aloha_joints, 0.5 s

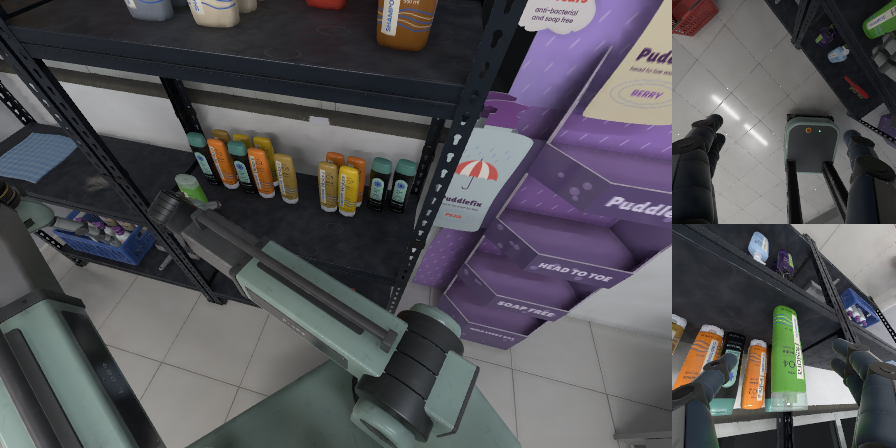R joints -25 88 119 -26 -56 -47, 692 36 164, 63 -10 -77, 16 99 0, 104, tips 0 -61 146, 12 60 147, -12 60 147. L joints 12 108 145 0 -108 78, 577 278 301, 0 0 -100, 0 -100 0, 126, tips 0 75 145, 12 -74 147, -12 -74 147. Torso joints 580. Camera 25 -37 823, 52 -30 -80, -50 -87 0
[0.201, 1.887, 0.145, 0.000, -1.887, 1.370, 1.00, 0.000, 0.075, 0.145, 0.012, -0.074, 0.147, -0.012, -0.074, 0.147, -0.442, 1.538, 0.119, -0.448, -0.981, -0.827, 0.83, 0.000, -0.061, 0.146, 0.012, 0.060, 0.147, -0.012, 0.060, 0.147, 0.580]

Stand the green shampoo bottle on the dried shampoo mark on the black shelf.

[0.201, 1.888, 0.146, 0.000, -1.888, 1.370, 1.00, 0.000, 0.075, 0.145, 0.012, -0.074, 0.147, -0.012, -0.074, 0.147, -0.462, 1.537, 0.152, -0.530, -1.056, -0.661, 0.73, 0.000, -0.054, 0.146, 0.012, 0.055, 0.147, -0.012, 0.055, 0.147, 0.580]
